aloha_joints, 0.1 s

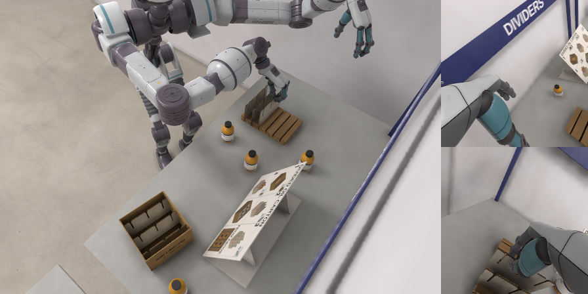R joints 120 -7 -91 106 48 -89 90, 520 375 142, 4 3 -100, 91 41 5, 0, tips 22 48 153, 34 68 154, 9 68 154. L joints 90 70 -8 100 73 -106 13, 633 576 439, 0 0 -100, -100 0 0, 109, tips 22 7 153, 34 -119 155, 9 -124 154. Torso joints 374. Base. Camera 1317 -330 1213, -51 27 -82, 46 89 1
[1.563, 1.219, -0.148, 1.747, 1.278, -1.853, 0.225, 0.91, 0.022, 0.007, 0.153, 0.034, -0.119, 0.155, 0.009, -0.124, 0.154, 2.087, -0.123, -1.587, 1.853, 0.838, -1.557, 1.565, 0.00, 0.022, 0.048, 0.153, 0.034, 0.068, 0.154, 0.009, 0.068, 0.154, 0.374, 0.000, 0.000, 0.000]

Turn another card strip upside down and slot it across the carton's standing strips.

[1.569, 1.218, -0.150, 1.745, 1.277, -1.856, 0.224, 0.76, 0.022, -0.004, 0.153, 0.034, -0.109, 0.155, 0.009, -0.113, 0.154, 2.139, -0.124, -1.532, 1.852, 0.899, -1.584, 1.545, 0.00, 0.025, 0.064, 0.148, 0.032, 0.060, 0.152, 0.008, 0.060, 0.150, 0.373, 0.000, 0.000, 0.000]
